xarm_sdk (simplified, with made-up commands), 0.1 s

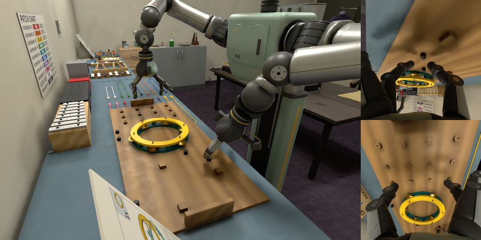R 506 -191 938, 0 0 -100, -100 9 0, 100, tips 0 -60 145, 23 100 131, 0 58 147, -23 103 129. L 441 230 868, 23 -43 -87, 87 49 -2, 28, tips 0 23 145, 23 -102 129, 0 -22 147, -23 -102 130. Base. Camera 769 685 1239, -39 -81 -43, -90 44 0
right.set_servo_cartesian([505.6, -190.7, 938.0, 180.0, 0.0, -95.0])
right.set_gripper_position(673)
right.move_thumb(0.0, -59.6, 145.1)
right.move_index(23.0, 100.4, 131.2)
right.move_middle(0.0, 57.9, 146.7)
right.move_ring(-23.0, 102.8, 128.9)
left.set_servo_cartesian([441.3, 229.9, 867.6, -179.0, 29.1, 119.9])
left.set_gripper_position(188)
left.move_thumb(0.0, 23.4, 145.1)
left.move_index(23.0, -102.2, 129.3)
left.move_middle(0.0, -22.1, 146.6)
left.move_ring(-23.0, -102.1, 129.6)
base.move(0.0, 0.0, 0.0)

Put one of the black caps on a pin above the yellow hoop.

right.set_servo_cartesian([505.9, -190.9, 937.8, 180.0, 0.0, -95.0])
right.set_gripper_position(678)
right.move_thumb(0.0, -60.0, 145.1)
right.move_index(23.0, 103.4, 128.2)
right.move_middle(0.0, 58.3, 146.7)
right.move_ring(-23.0, 102.7, 129.0)
left.set_servo_cartesian([441.0, 230.4, 869.5, -180.2, 27.4, 113.8])
left.set_gripper_position(189)
left.move_thumb(0.0, 22.8, 145.4)
left.move_index(23.0, -102.5, 129.0)
left.move_middle(0.0, -21.6, 147.2)
left.move_ring(-23.0, -102.4, 129.4)
